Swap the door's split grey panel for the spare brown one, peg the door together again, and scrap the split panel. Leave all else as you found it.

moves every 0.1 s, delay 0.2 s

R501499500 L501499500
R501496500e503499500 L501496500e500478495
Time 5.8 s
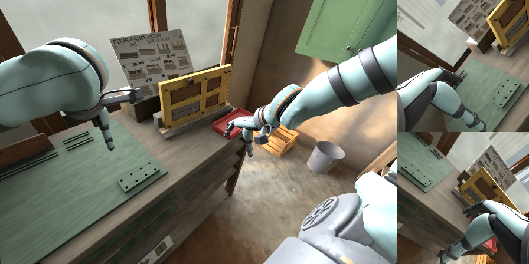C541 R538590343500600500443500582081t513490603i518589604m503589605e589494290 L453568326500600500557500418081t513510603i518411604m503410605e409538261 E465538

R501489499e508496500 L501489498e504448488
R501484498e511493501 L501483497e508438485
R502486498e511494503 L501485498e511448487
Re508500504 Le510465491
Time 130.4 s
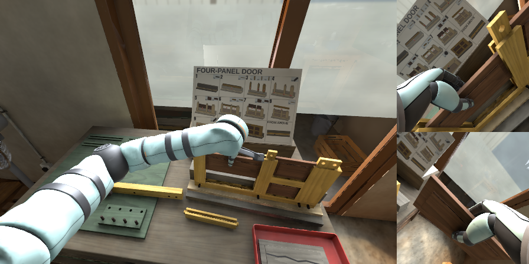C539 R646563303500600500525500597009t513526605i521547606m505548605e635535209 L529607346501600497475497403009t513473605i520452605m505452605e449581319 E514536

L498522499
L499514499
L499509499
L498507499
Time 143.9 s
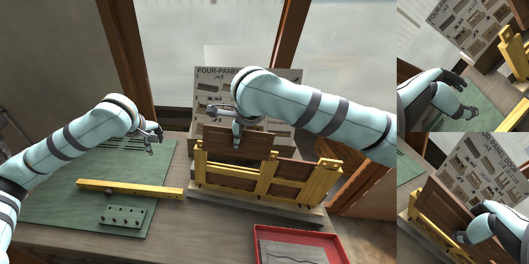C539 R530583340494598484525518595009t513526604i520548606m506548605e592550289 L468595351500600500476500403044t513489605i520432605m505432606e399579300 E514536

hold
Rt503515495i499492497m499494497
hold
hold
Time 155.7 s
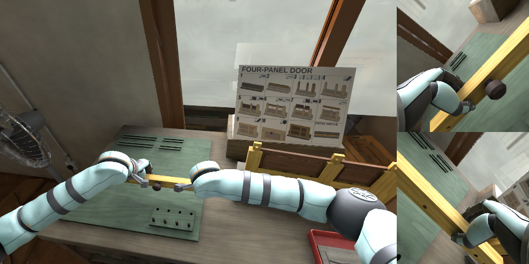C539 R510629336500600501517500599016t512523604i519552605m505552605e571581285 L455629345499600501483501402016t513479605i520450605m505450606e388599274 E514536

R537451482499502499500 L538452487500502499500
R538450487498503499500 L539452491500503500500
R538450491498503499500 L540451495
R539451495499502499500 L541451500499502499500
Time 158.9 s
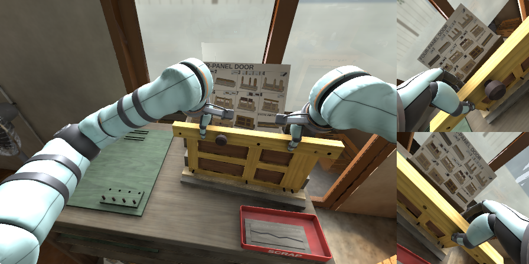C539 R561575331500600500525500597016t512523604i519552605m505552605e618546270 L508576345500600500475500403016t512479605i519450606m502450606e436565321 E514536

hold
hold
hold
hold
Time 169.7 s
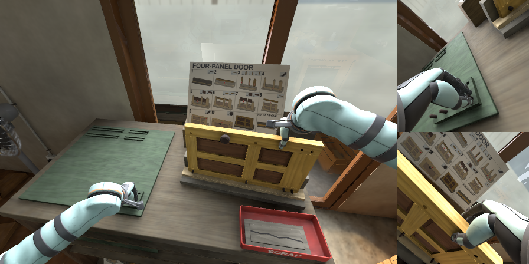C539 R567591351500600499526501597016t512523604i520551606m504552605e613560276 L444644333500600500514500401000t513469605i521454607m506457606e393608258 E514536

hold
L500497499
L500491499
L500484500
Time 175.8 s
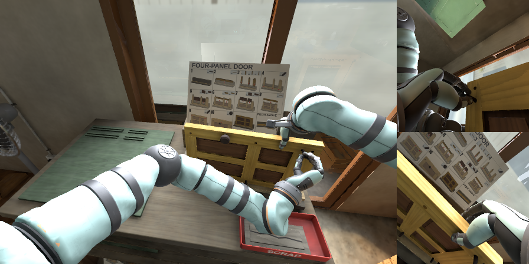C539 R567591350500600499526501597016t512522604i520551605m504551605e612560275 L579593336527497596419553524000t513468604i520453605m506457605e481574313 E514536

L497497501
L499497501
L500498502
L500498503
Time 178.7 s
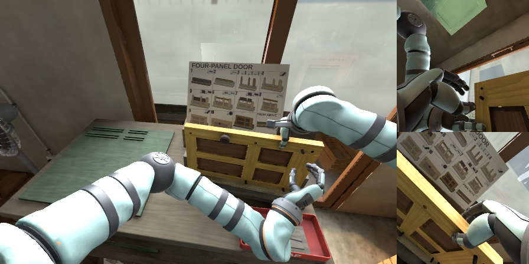C539 R566591350500600499526501597016t512522604i520551605m504551605e612560276 L571594324522504597419557516024t513479605i520443606m506443605e477581313 E514536

L442507510482486491500e458529494
L439507512481485490500e454530490
L438507512481485490500e454528486
L438508512481485491500e454525484
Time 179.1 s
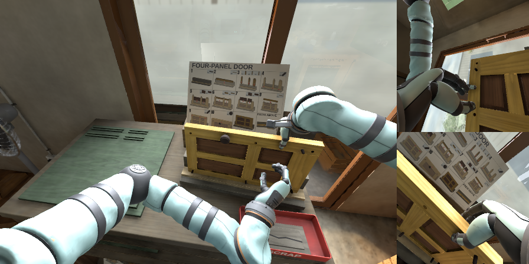C539 R567591350500600499526501597016t512522604i520551605m504551605e613560275 L552598326510523597424565492023t513479605i520443606m506443605e460592312 E514536

L438508513481485490500e455521481
L438507513481485490500e455518478
L438507512481485491500e456514476
Rt504523492i497487495m501489495 L438508512482485491500e457510475
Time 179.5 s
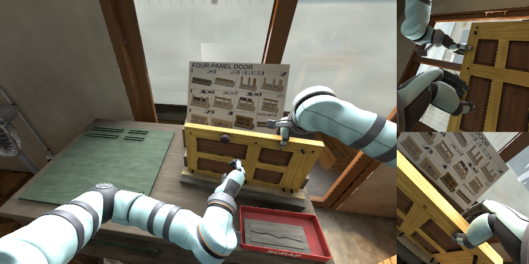C539 R567591350500600499526501597016t512522604i520551605m504551605e613560275 L522603332494554584442567453023t513479605i520443606m506443605e439603306 E514536

L437509512481484491500e458507474
L437511509481485491500e458503473
Ri499488496m499491496 L438514507482485491500e458498472
L438517504482486492500e458492471
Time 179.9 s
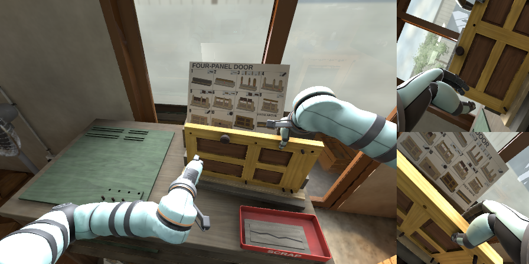C539 R567591350500600499526501597016t512522604i519551605m506551605e613560275 L498607336488575566460557428023t513479605i520443606m506443605e420607295 E514536

L439518502482486492500e456485471
L439520499483486492500
L440522496483487492500
L443523495484488493500
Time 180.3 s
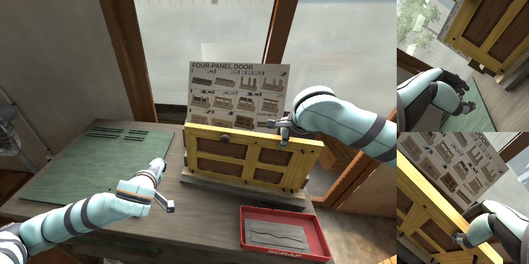C539 R567591350500600499526501597016t513523604i519551605m506552605e613560275 L468616338489593536487534407023t513479605i520443606m506443605e400603282 E514536

L447523495485489493500
L456523496487490494500
L467523496491493496500
L482523498495496498500
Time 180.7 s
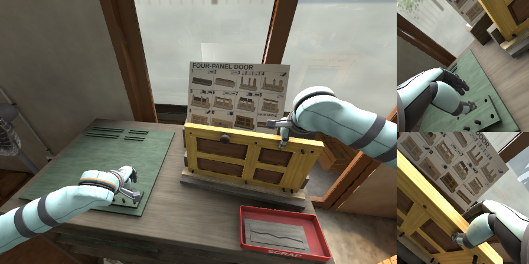C539 R567591350500600499526501597016t513523604i519551605m506552605e613560276 L446625336495599513504513401023t513479605i520443606m506443605e383591268 E514536

L492521499498498500500
L498511499
L500503498
hold
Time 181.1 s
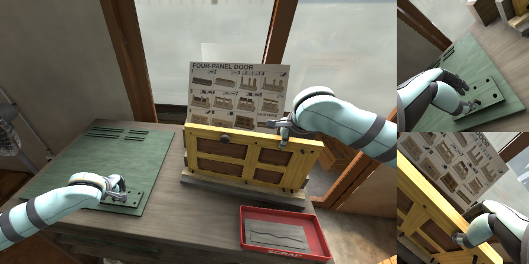C539 R567591350501600499526501597016t513523604i519551605m506552605e613560276 L434637335501600500514500401023t513479605i520443606m506443605e381590262 E514536

hold
hold
hold
L501498500
L502498500
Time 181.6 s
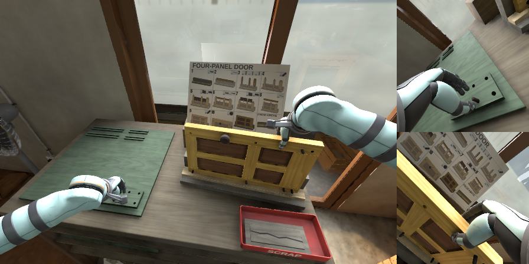C539 R567591350501600499526501597016t513523604i519551605m506552605e613560276 L434638335500600501514501401023t513479605i520443606m506443605e381590261 E514536

hold
hold
hold
L500505498t500494500i500506500m500505500
L499512498
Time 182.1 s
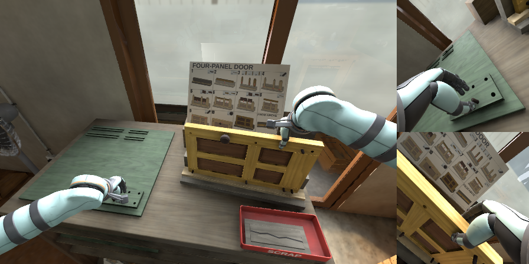C539 R567591350501600499526501597016t513523604i519551605m506552605e613560276 L434638335500600501514501401023t513479605i520443606m506443605e381591262 E514536

L499512499t500494500i500507500m500505500e502503499
L500508499t500494500i500507500m500505500
L500503499t500494500i500507500m500505500
Lt500494500i499507500m500506500
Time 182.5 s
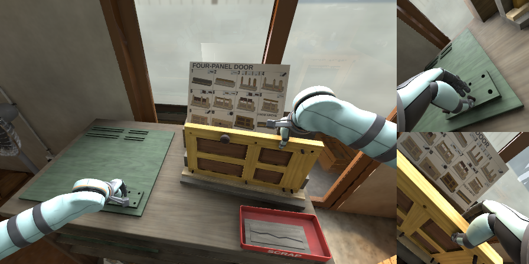C539 R567591351501600499526501597016t513523604i519551605m506552605e613560276 L434643335500600501514501401013t513473605i520449606m506447605e382592261 E514536

L500499499t500494499i499505499m500506499
Lt500498499m500502499
Lt500495498
hold
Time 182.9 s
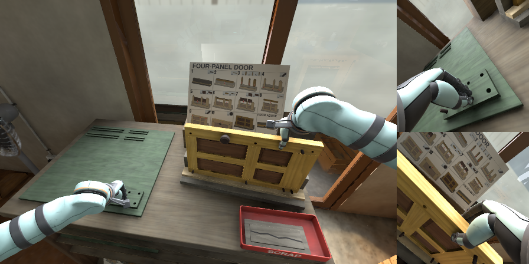C539 R567592351501600499526501597016t513523604i519551605m506552605e613560276 L434644335500600501514501401001t513468605i520456606m506453606e382593261 E514536

hold
L500497499t500496499m499502499
Rm498490496 L500491499
L500484499
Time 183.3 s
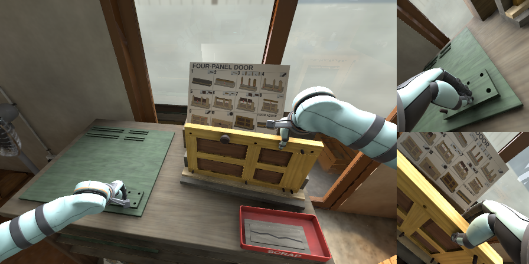C539 R567592351501600499526501597016t513523604i519551605m506552605e613560276 L434644335500600501514501401000t513467604i520457606m506452605e382593261 E514536

L501478499
L502474499
L508475500502501501500
L515477501504503502500
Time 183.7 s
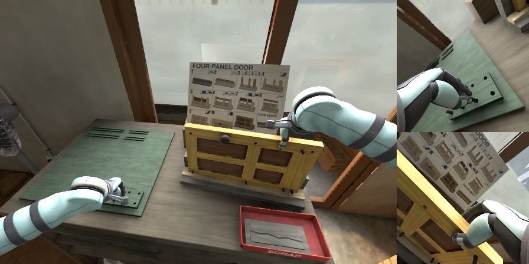C539 R567592351501600499526501597016t512523604i519551605m505552605e613560276 L434639335500600501514501401000t513467604i520457606m505452605e381590262 E514536

L527479501507506503500
L539480502510507505500
L548477503513509507500
L554475503515511507500
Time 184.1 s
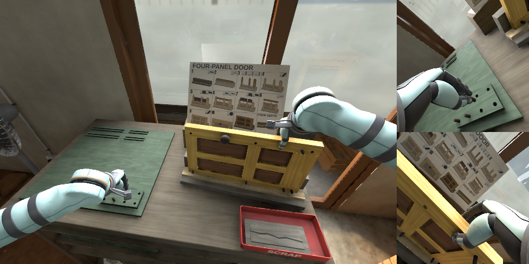C539 R567592351501600499526501597016t512523604i519551605m505552605e613560276 L441628335497600507509507401000t513466604i520457606m505452605e382590267 E514536

L557475502516512507500
L558476501516512507500e544523533
L559478498516512507500e545517533
L559480496517512508500e545511530
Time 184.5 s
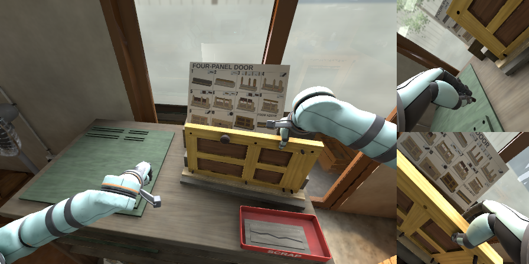C539 R567592351501600499526501597016t512523604i519551605m505552605e613560276 L464618338489595530492529405000t513466604i520457606m505452605e398602280 E514536

L559483494518512508500e544505528
L559485491518513508500e543499527
L559488489517514508500e542495525
L558490488517514508500e542491524
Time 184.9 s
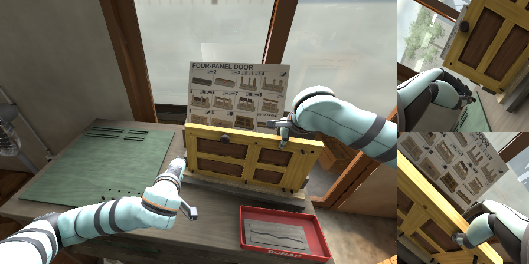C539 R567591350501600499526501597016t512523604i519551605m505552605e613560275 L490609337486582555471550418000t513466604i520457606m505452605e418608293 E514536

L558491487518514508500t499498499m500503499e542487523
L559492487518514508500e543484521
L558492487517514508500e544480519
L558492488517514508500e544477517
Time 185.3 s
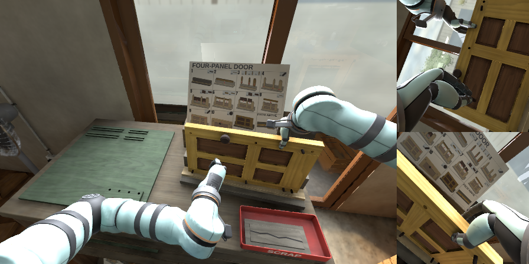C539 R567591350501600499526501597016t512523604i519551605m505552605e613560276 L513604333488565575452563439000t513466604i520457606m505452605e438605303 E514536

L557492489517514508500e544474514
L557492489517514509500e544471511
L557492489517514509500e545469508
L556492489517513508500e544468504
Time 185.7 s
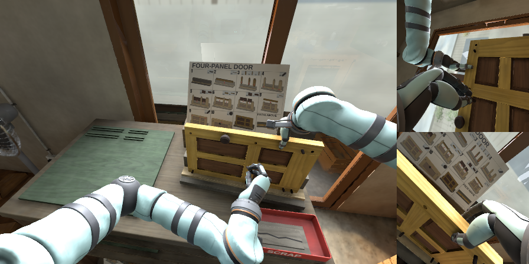C539 R567591350500600499526501597016t512523604i519551605m505552605e613560275 L543599328500537593432568473000t513467604i520457605m505453605e458596310 E514536

L552493491515513508500e540470499
L547493494513512508500e534471497
L538494504512511506500e527472498
L530496515510510504500e519475499
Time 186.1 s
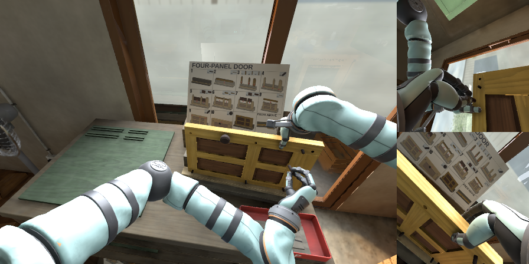C539 R567591350500600499526501597016t512523604i519551605m505552605e612560275 L568595323515511598421562505000t513467604i520457605m505453605e478583311 E514536

L519498521506508502500e510481501
L508499521502506501500
L501499515
hold
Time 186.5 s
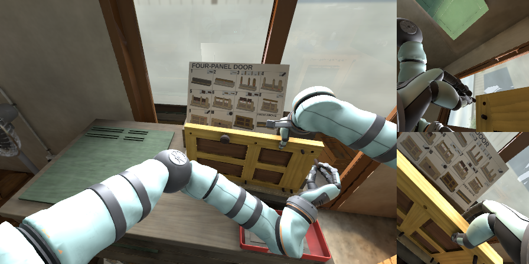C539 R567591350500600499526501597016t512523604i519551605m505552605e612560276 L583593325527497596420554525000t513467604i520457605m505453605e488574310 E514536

hold
hold
hold
hold
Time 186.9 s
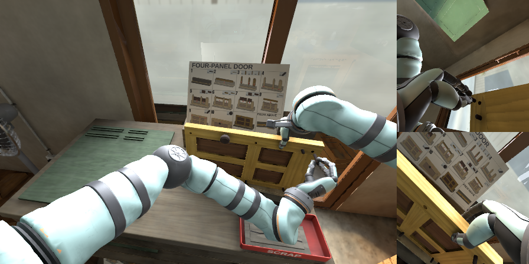C539 R567591350500600499526501597016t512523604i519551605m505552605e612560275 L584593330531497595420554528000t513467604i520457605m505453605e487572310 E514536

L497499500
hold
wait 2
Rt502523492i499489496m500489495 L500500503502500499500
L501501507503500499500
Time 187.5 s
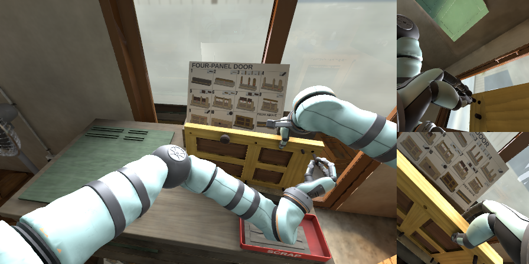C539 R567591350500600499526501597016t512523604i519551605m505552605e612560275 L584593330531497595420554528000t513467604i520457605m505453605e487572311 E514536

L500500506
L498499504
L498497503
L500497501
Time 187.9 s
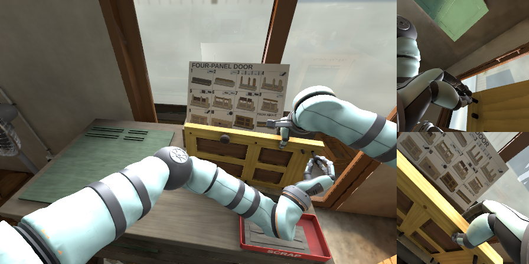C539 R567591350500600499526501597016t512523604i519551605m505552605e612560275 L585594333531494595421554529000t513467604i520457605m505453605e488572310 E514536

L501498500
L501500499
L499501500
L497500501
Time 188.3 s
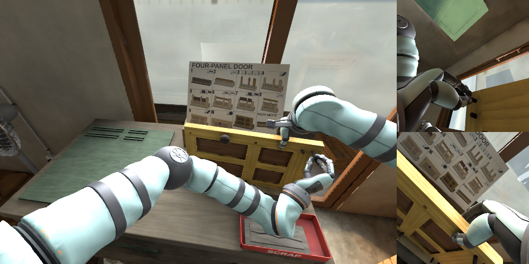C539 R567591350500600499526501597016t512523604i519551605m505552605e612560275 L585594334531494595421554529000t513467604i520457605m505453605e488572310 E514536

L496498501
L497497501
L499497502
L500498502
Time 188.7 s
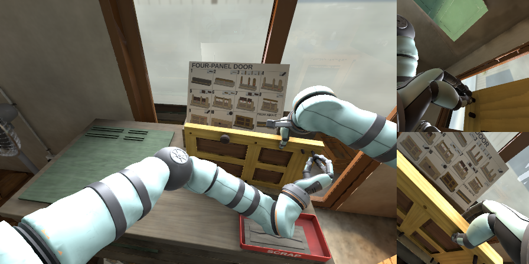C539 R567591350500600499526501597016t512523604i519551605m506552605e612560275 L585594334531494595421554529000t513467604i520457605m505453605e488572310 E514536

L501498503
L500498504
L500498504
L500498505
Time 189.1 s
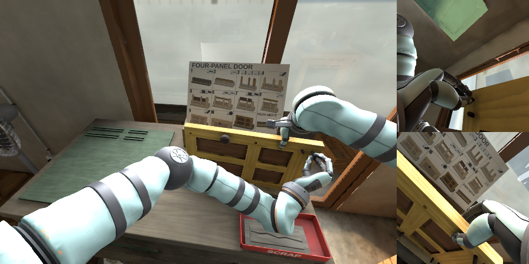C539 R567591350500600499526501597016t512523604i519551605m505552605e612560275 L585594335531494595421554529000t513467604i520457605m505453605e488572310 E514536

L499498505
L499498503
L499498502
Rt504523492
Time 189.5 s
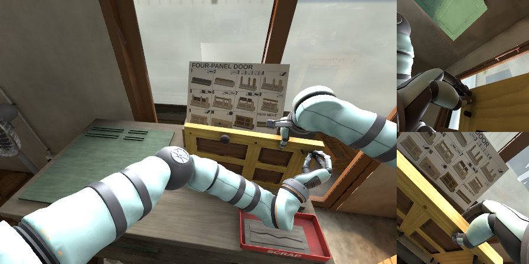C539 R567591350500600499526501597016t512523604i519551605m505552605e612560275 L586594337531494595421554529000t513467604i520457605m505453605e488572310 E514536

hold
hold
L498499499501500499500t500499500m500501500
Lt500499500i500499500m500501500
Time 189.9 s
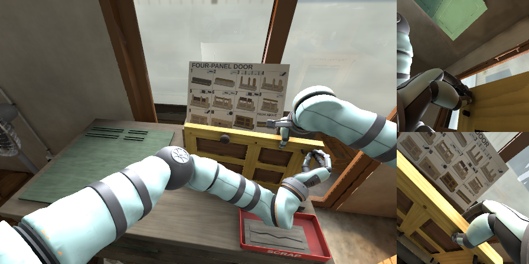C539 R567591350500600499526501597016t512523604i519551605m506552605e612560275 L586594338531494595421554529000t513467604i520457605m505453605e488572310 E514536

L499498499t500501500m500499500
Lt500502500i500498500m500498500
Lt500503500i500497500m500497500
Lt500503500i500496500m500497500
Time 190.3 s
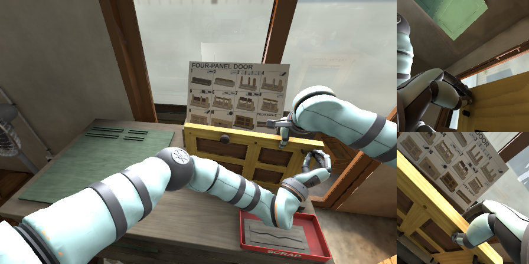C539 R567591350500600499526501597016t512523604i519551605m506552605e612560275 L586594338531493595421554530001t513468605i520456605m505452606e489572309 E514536

Lt500510500i500488500m500492500
L498498498t500513500i500489500
L495499491499500500500t500512500e500498501
L493499481499499501500t500504500
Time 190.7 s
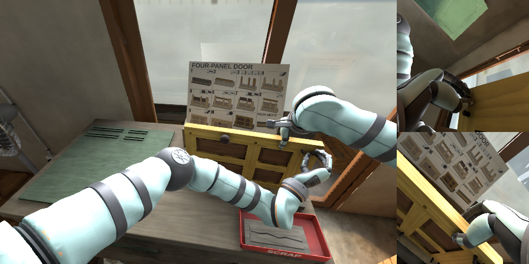C539 R567591350500600499526501597016t512523604i519551605m506552605e612560275 L586594338531493595421554530014t513474604i520448605m505446606e489572309 E514536

L491498472498497501500t500499500
L489497466496496500500t500497500m501500500
L481498470493495499500e492514500
L473500480491493497500e486516502
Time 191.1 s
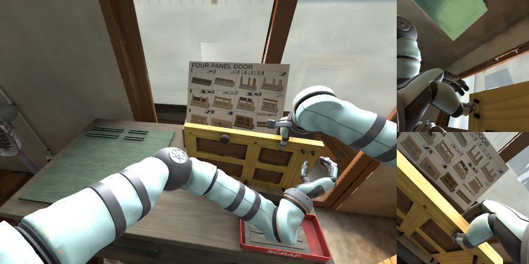C539 R566591350500600499526501597016t512523604i519551605m506552605e612560275 L583594329528496596420554526025t512480604i520443605m505443606e487573310 E514536

L463502493490491495500e477521504
L455504504488490494500e468524505
L447505510485489493500e460527504
L441506512484487491500e455529501
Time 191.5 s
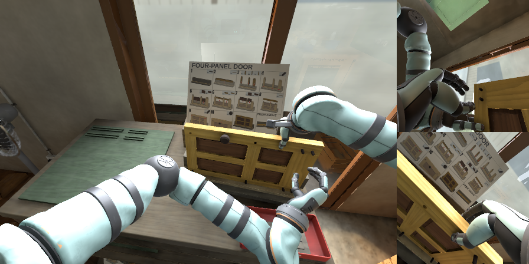C539 R566591350500600499526501597016t513523604i519551605m506552605e612560276 L572595322520508598420559512023t513479604i520443605m506443606e480580311 E514536

L437507512483486491500e452529497
L437507512483487491500e451527493
L438507513483486491500e451524490
L437507513483486491500e451522486
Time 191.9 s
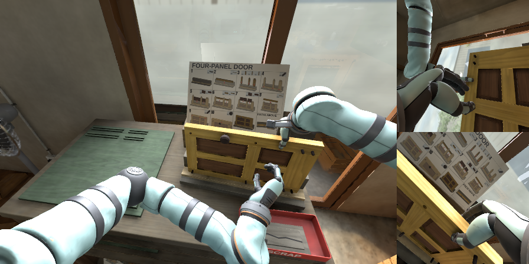C539 R567591350500600499526501597016t513523604i519551605m506552605e613560275 L544599327504534594429567478023t513479604i520443605m506443606e461592312 E514536

L437507513483486491500e450518483
L437507513483486492500e451514481
L437507513483486492500e451509480
L436508513483486492500e451505479
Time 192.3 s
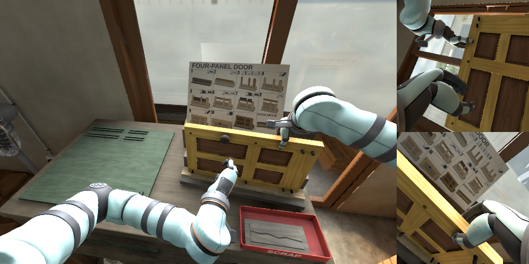C539 R567591350500600499526501597016t513523604i519551605m506552605e613560275 L520603332494555583443566452023t513479604i520443605m506443606e439601307 E514536

L437509512483486492500e451499477
L437510511483486491500e451493475
L437512508483487492500e450486474
L436515506483487492500e450480473
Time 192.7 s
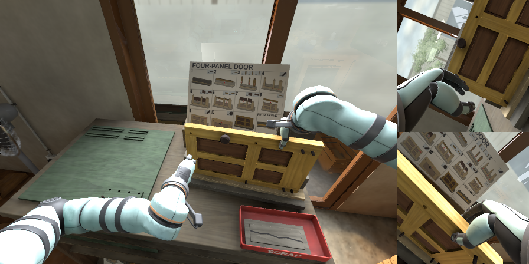C539 R567591350500600499526501597016t513523604i519551605m506552605e613560275 L493607337488576564462556426023t513479604i520443605m506443606e417603298 E514536

L437517503483487492500e451472472
L438518501484487493500e454463472
L439519499484488493500
L440520496485488493500
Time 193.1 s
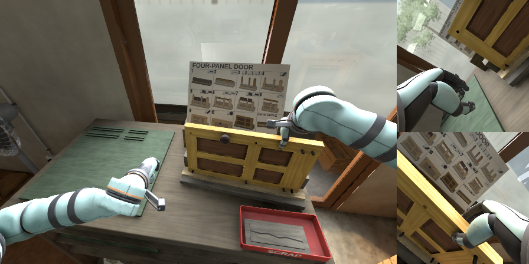C539 R567591350500600499526501597016t513523604i519551605m506552605e613560276 L463616339489593536486535407023t513479604i520443605m506443606e394593286 E514536

L442520495486489493500
L446521495486490494500
L455522496488491495500
L467522497491493496500
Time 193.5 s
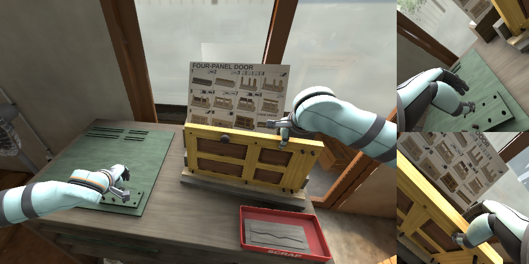C539 R567591350500600499526501597016t513523604i519551605m506552605e613560276 L440625338495599515503515401023t512479604i520443605m506443606e378573272 E514536

L481522498495496498500
L492520499
L497512499
L500503498500500500500
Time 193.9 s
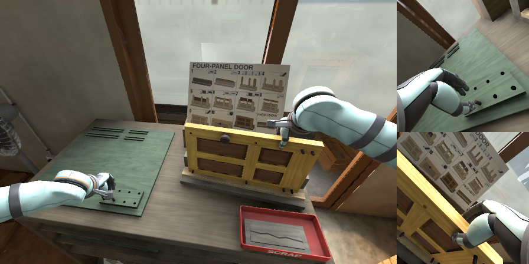C539 R567591351501600499526501597016t513523604i519551605m506551605e613560276 L425636336500600501514501401023t512479604i520443605m506443606e375565267 E514536

hold
hold
L500498500
hold
L500501499t500495500i500505500m500506500
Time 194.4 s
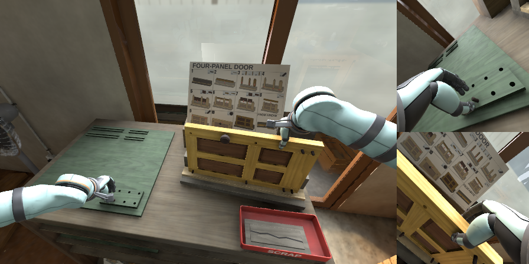C539 R567591350501600499526501597016t513523604i519551605m506552605e613560276 L424639336500600501514501401023t512479604i520443605m506443606e375568266 E514536

L501507499
L501511500t500495500i500505500m500506500
L500510500t500496500i500505500m500506500
L500506499t500496500i500505500m500506500
